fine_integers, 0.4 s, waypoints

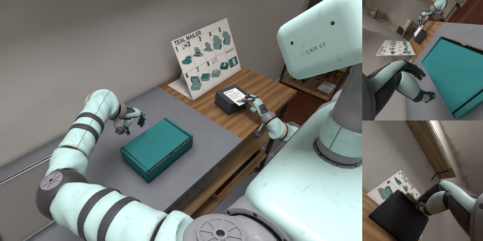R 405 -440 929, 91 -20 -36, 36 -8 93, 0, tips 13 35 104, 18 43 106, 3 44 105. L 559 42 988, 13 1 -99, -6 100 0, 44, tips 13 -12 105, 17 -68 106, 4 -68 105. Base. Camera 23 332 1575, 52 -51 -68, -70 -71 0
40506,-44001,92851,15984,12837,8721,0,1301,3469,10351,1751,4285,10550,276,4382,10453,55906,4198,98817,-956,30067,72,4362,1285,-1159,10457,1729,-6781,10555,354,-6781,10491,0,0,0

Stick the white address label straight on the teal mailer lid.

40400,-44021,93197,16022,12857,8703,0,1622,5705,9146,1574,2423,9643,402,3510,9983,55861,4092,98725,-942,30091,47,4328,1295,-1151,10442,1727,-6802,10556,348,-6779,10534,66,1,-1
